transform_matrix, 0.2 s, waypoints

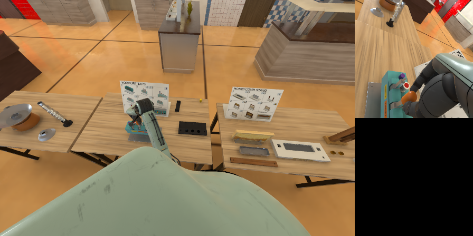R 122 575 233, 0 1 -100, -25 97 1, 10, tips 20 35 148, 21 76 150, 9 54 76, -13 52 68. Base. Head 53 55. Camera 73 58 902, 34 46 -82, 80 -60 0
matrix: -0.968 -0.250 0.002 0.122 -0.250 0.968 0.013 0.575 -0.005 0.012 -1.000 0.233; gripper: 0.010; thumb: 0.020 0.035 0.148; index: 0.021 0.076 0.150; middle: 0.009 0.054 0.076; ring: -0.013 0.052 0.068
base: 0.000 0.000 0.000
head: 0.926 0.960

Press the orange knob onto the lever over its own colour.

matrix: -0.967 -0.254 0.002 0.124 -0.254 0.967 0.012 0.575 -0.005 0.011 -1.000 0.237; thumb: 0.020 0.036 0.148; middle: 0.008 0.053 0.076; ring: -0.013 0.051 0.068
base: 0.000 0.000 0.001
head: 0.924 0.960
